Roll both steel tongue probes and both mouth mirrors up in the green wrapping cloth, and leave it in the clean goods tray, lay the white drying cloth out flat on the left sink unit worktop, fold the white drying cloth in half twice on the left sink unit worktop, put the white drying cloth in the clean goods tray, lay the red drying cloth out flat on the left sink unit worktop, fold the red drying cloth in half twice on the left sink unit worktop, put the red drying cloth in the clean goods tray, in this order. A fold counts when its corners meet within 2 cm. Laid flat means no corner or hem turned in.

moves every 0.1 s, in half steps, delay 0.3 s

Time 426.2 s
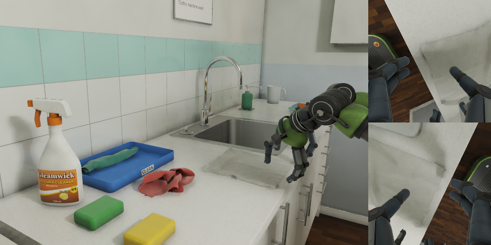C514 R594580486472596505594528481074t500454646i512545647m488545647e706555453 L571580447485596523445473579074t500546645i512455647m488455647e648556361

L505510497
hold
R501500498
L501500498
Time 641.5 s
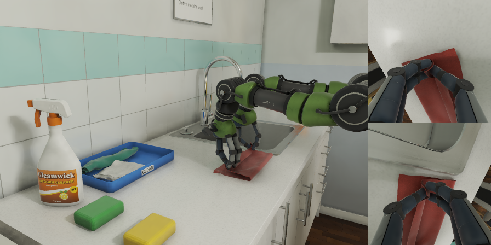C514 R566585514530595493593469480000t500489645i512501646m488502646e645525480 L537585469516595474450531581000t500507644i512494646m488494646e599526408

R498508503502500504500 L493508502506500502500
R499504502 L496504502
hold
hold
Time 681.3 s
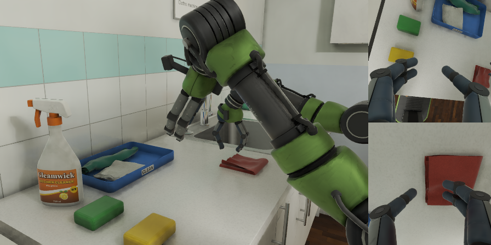C514 R543577495501600500588499453047t500468646i512531647m488531646e622543432 L501535398468588535541480589044t500531645i512470647m488470647e566548329

hold
hold
hold
hold
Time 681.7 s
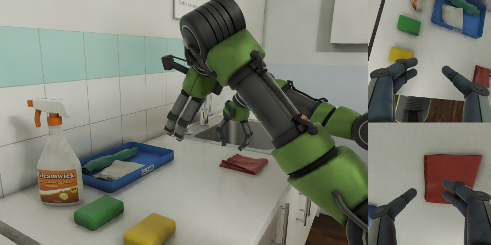C514 R544576494496600503588505453047t500468646i512531647m488531646e625545430 L501535398468588535541480589044t500531645i512470647m488470647e566548329

L502494497
R501500498e500488500 L501488498e499488502
Re501482498 L501480498e499480502
Re502474497 L501472498e500472500
Re504470495 L504468498e500466500
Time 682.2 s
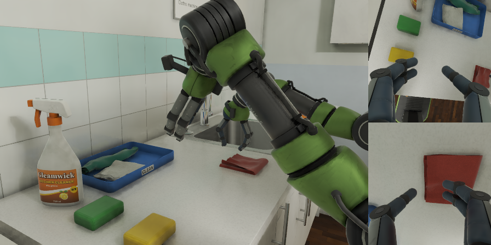C514 R545576494496600502588505453047t500468646i512531647m488531646e626545430 L501535398468588535541480589044t500531645i512470647m488470647e566547329

Re505464497 L504462498e499462502
Re505460497 L501456498e499456502
Re505454497 L501452498e499450502
R501500498e505450497 L501448498e499446502
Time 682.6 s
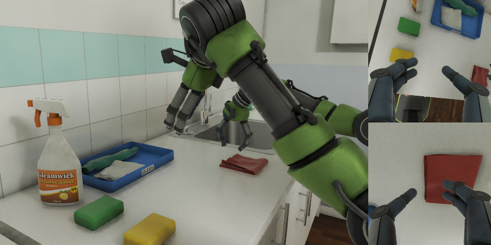C514 R544576494496600502588505453047t500468646i512531647m488531646e626540429 L501531398468588535541480589044t500531645i512470647m488470647e566542329

Re505448497 L501444498e499444502
Re502446497 L501442498e497444500
Re502446497 L501440498e496442502
Re501446498 L501440498e496442502
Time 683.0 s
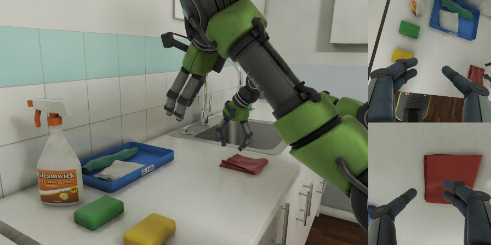C514 R544576494496600502588505453047t500468646i512531647m488531646e627533428 L501523398468588535541480589044t500531645i512470647m488470647e566534329

Re500444500 L502442497e496444502
Re499444502 L502444497e499444502
Re499444502 L502446497e500444500
R501496498e498444503 L503448500e500446500
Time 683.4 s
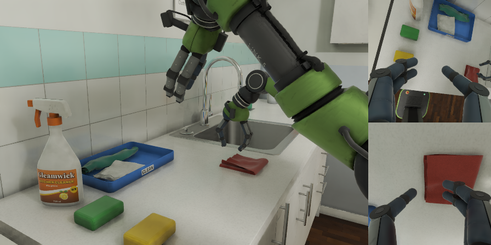C514 R544576494496600502588505453047t500468646i512531647m488531646e628524428 L501513398468588535541480589044t500531645i512470647m488470647e566525329

Re498448503 L503454500e500452500
Re495456503 L503460500e499458502
Re495462503 L501466498e499464502
L501470498e497472500
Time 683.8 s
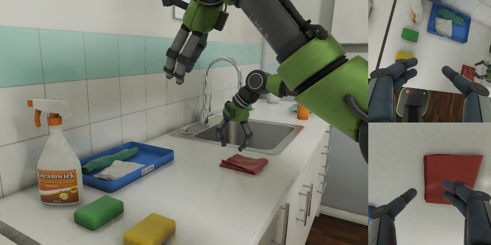C514 R544576494496600502588505453047t500468646i512531647m488531646e628515428 L501505398468588535541480589044t500531645i512470647m488470647e566516329

L501478498e497478500
L502484497e497486500
hold
hold
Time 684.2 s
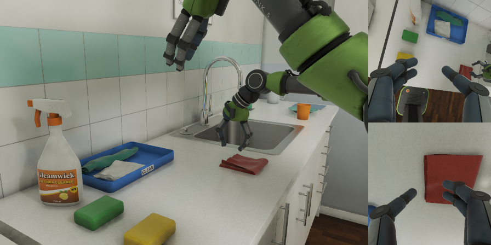C514 R544576494496600502588505453047t500468646i512531647m488531646e627510428 L501500398468588535541480589044t500531645i512470647m488470647e566511329

hold
L501498498
hold
hold
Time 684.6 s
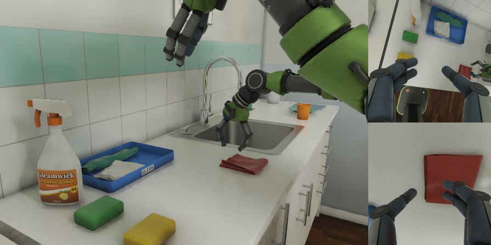C514 R544576494496600502588505453047t500468646i512531647m488531646e627509428 L501498398468588535541480589044t500531645i512470647m488470647e566511329

R511500493
R518504486498500499500
R529512480498500496500
R538516474498500493500
R544520471496500492500
R545524469496500492500
R534524476
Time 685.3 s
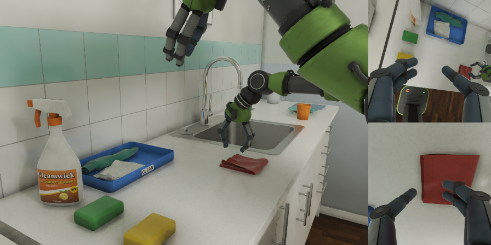C514 R547577492497600502588504453047t500468646i512531647m488531646e630511426 L501498398468588535541480589044t500531645i512470647m488470647e566511329

R524528483
R512528491498500499500
R507530495
R502524497
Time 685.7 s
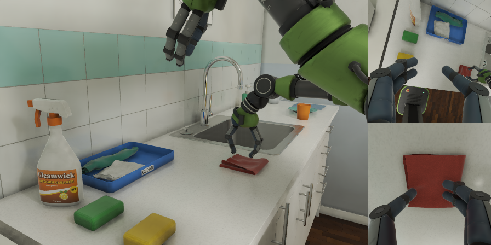C514 R553581488501600500588500453047t500468646i512531647m488531646e634513423 L501498398468588535541480589044t500531645i512470647m488470647e566511329

R501518498
R501514498
R501512498
R502510497
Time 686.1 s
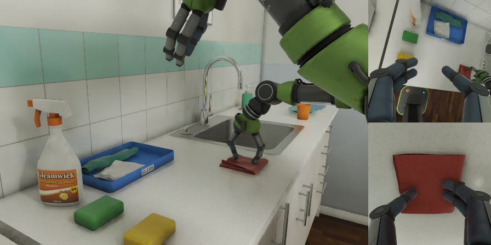C514 R554586487501600499588499453047t500468646i512531647m488531646e633513423 L501498398468588535541480589044t500531645i512470647m488470647e566511329

R501508498
hold
hold
hold
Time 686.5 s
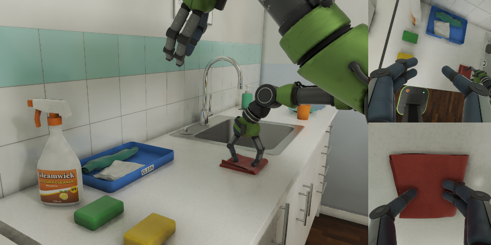C514 R554588487501600499588499453047t500468645i512531647m488531646e633513423 L501498398468588535541480589044t500531645i512470647m488470647e566511329

R502504497498488499500
R502504497498478499500
R504504498500466500500
R504504498500460500500
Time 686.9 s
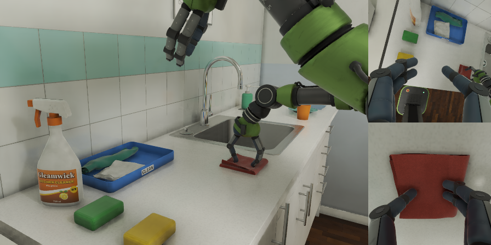C514 R554588487501600500588499453047t500468645i512532646m488531646e633512423 L501498398468588535541480589044t500531645i512470647m488470647e566511329

R505504497500454500500t500499500
R504504495498450499500
R507504495498448499500
R507504495498446499500t500499501m500501501
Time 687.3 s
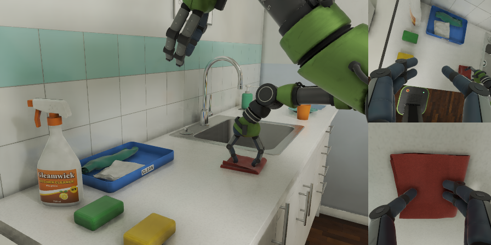C514 R554588487501600500595499469046t500468645i512532646m488531646e633512425 L501498398468588535541480589044t500531645i512470647m488470647e566511329

R508504493500446500500
R508504493500446500500
R508504493500450500500i500499500
R508504493498452499500
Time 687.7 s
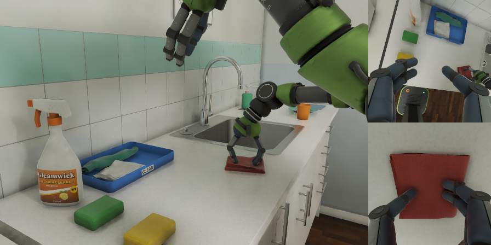C514 R555588487501600500600499497047t500467645i512532646m488531647e632511428 L501498398468588535541480589044t500531645i512470647m488470647e566511329

R508504493498456499500m500502500
R507504495498462499500
R505504497498474499500
R505504497
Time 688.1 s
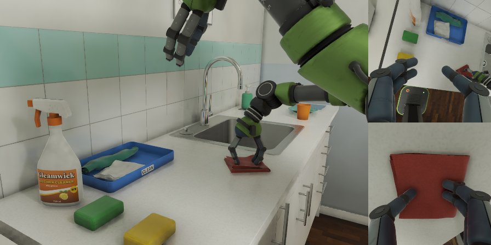C514 R555588486500600501597499525047t500467646i512531646m488531647e630510430 L501498398468588535541480589044t500531645i512470647m488470647e566511329

hold
hold
hold
R504504495501492498500i500500501
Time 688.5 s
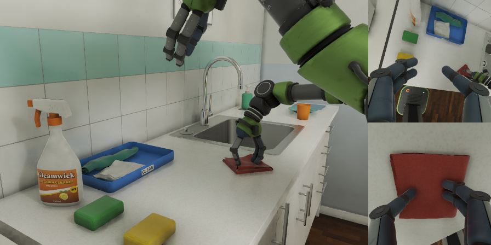C514 R556588486500600501593499538047t500467646i512531646m488531647e629509432 L501498398468588535541480589044t500531645i512470647m488470647e566511329

R505504494501482498500
R508504493501470498500
R508504493500460497500
R509506495498454499500t500500499
